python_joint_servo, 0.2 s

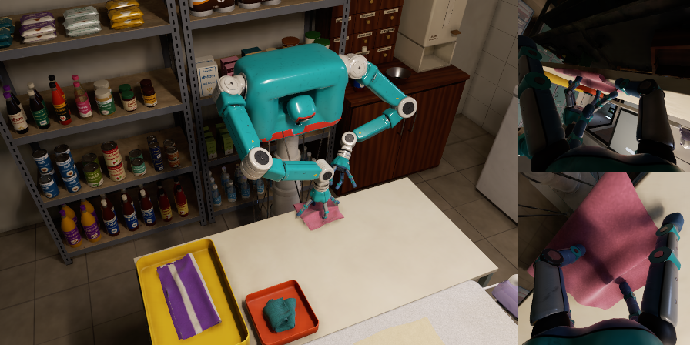R joints 64 13 -93 87 63 -71 91, 330 -2 14, 0 -1 -100, 100 3 0, 73, tips 0 -42 123, 91 0 113, 0 45 123, -95 0 110. L joints 20 53 -92 125 -39 -43 58, 242 117 40, 57 -59 -57, -11 63 -77, 46, tips 0 30 123, 96 0 108, 0 -30 123, -96 0 108. Torso joints 576. Base. Camera 1444 -677 1307, -72 26 -64, 36 93 -2
right.servo_j([1.111, 0.222, -1.621, 1.511, 1.095, -1.240, 1.586])
right.gripper.move(0.073)
right.move_thumb(0.000, -0.042, 0.123)
right.move_index(0.091, 0.000, 0.113)
right.move_middle(0.000, 0.045, 0.123)
right.move_ring(-0.095, 0.000, 0.110)
left.servo_j([0.344, 0.925, -1.599, 2.189, -0.688, -0.755, 1.011])
left.gripper.move(0.046)
left.move_thumb(0.000, 0.030, 0.123)
left.move_index(0.096, 0.000, 0.108)
left.move_middle(0.000, -0.030, 0.123)
left.move_ring(-0.096, 0.000, 0.108)
torso.move(0.576)
base.move(0.000, 0.000, 0.000)

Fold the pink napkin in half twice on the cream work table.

right.servo_j([1.120, 0.234, -1.611, 1.542, 1.105, -1.259, 1.597])
right.gripper.move(0.071)
right.move_index(0.094, 0.000, 0.110)
right.move_middle(0.000, 0.042, 0.123)
left.move_index(0.097, 0.000, 0.109)
